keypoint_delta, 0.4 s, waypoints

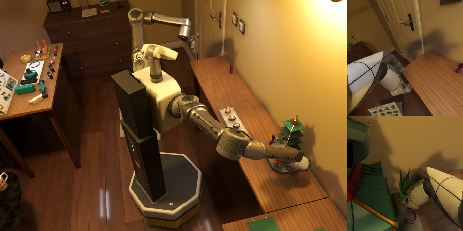R 562 1173 846, 23 87 44, 89 0 -46, 6, tips 16 36 133, 17 67 135, 7 49 67, -11 46 60. L 79 992 1752, 26 97 -1, -5 0 -100, 18, tips 15 -27 134, 17 -75 135, 7 -47 80, -11 -43 71. Base. Camera 1995, -5 68 73, 100 8 0

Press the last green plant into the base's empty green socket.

R500501500496501502504501498t500497500i500503500m500499501r500500500 L500500500501500504500500495t500501499i500500500m499500500r500500500 B500500500
